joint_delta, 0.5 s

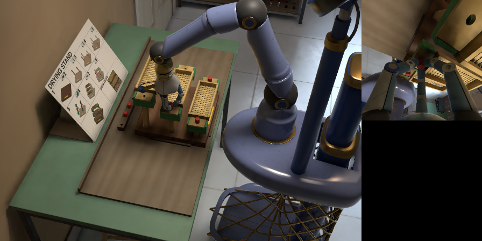R joints -17 17 -6 113 -2 55 95, 432 66 186, -9 -8 -99, 13 -99 7, 13, tips 0 -16 146, 12 6 146, -13 6 146. Torso joints 528. Base. Camera -33 1188 1420, 24 -63 -74, -93 -36 0

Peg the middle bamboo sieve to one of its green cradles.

R500507500504501489500494t500501499i500500501m500500501 B500500500
